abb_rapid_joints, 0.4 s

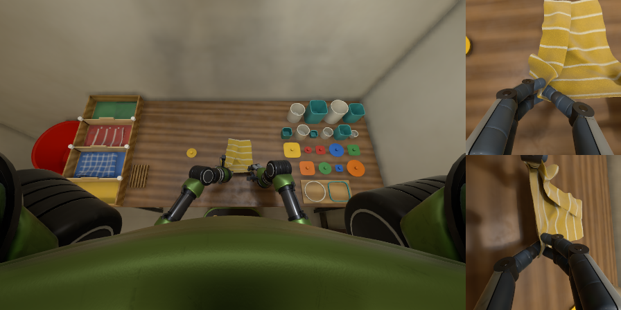R joints -12 -23 104 18 -85 -3, 354 -94 61, 52 37 -77, 83 0 56, 0, tips 0 -5 146, 12 4 148, -12 4 147. L joints -28 -23 103 37 -53 82, 354 45 61, 42 -2 -91, -18 -98 -6, 0, tips 0 7 146, 12 -5 148, -12 -4 147. Torso joints 784. Base. Head 0 69. Camera 87 0 963, 36 0 -93, 0 -100 0
T_ROB_R: MoveAbsJ [-11.7,-23.0,103.5,17.7,-85.0,-3.5], vmax, fine, tool0;
T_ROB_R: g_MoveTo 0.0;
T_ROB_R: Set_thumb [0.0,-4.9,146.0];
T_ROB_R: Set_index [11.5,3.7,147.9];
T_ROB_R: Set_middle [-11.5,3.7,146.8];
T_ROB_L: MoveAbsJ [-27.8,-23.1,102.9,36.7,-52.8,82.0], vmax, fine, tool0;
T_ROB_L: g_MoveTo 0.0;
T_ROB_L: Set_thumb [0.0,6.8,146.4];
T_ROB_L: Set_index [11.5,-5.1,147.9];
T_ROB_L: Set_middle [-11.5,-3.6,147.0];
Set_torso [783.8];
Set_base [0.0,0.0,0.0];
Set_head [0.0,68.8];

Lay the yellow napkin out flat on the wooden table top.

T_ROB_R: MoveAbsJ [-10.7,-28.8,104.0,18.9,-86.2,-4.5], vmax, fine, tool0;
T_ROB_R: Set_thumb [0.0,8.2,139.6];
T_ROB_R: Set_index [11.5,-7.4,141.8];
T_ROB_R: Set_middle [-11.5,-5.6,142.3];
T_ROB_L: MoveAbsJ [-45.5,-27.6,102.6,23.3,-41.5,104.1], vmax, fine, tool0;
T_ROB_L: g_MoveTo 0.2;
T_ROB_L: Set_thumb [0.0,-6.9,139.7];
T_ROB_L: Set_index [11.5,7.4,142.3];
T_ROB_L: Set_middle [-11.5,6.0,142.4];
Set_base [0.1,0.1,0.0];
Set_head [0.0,68.7];
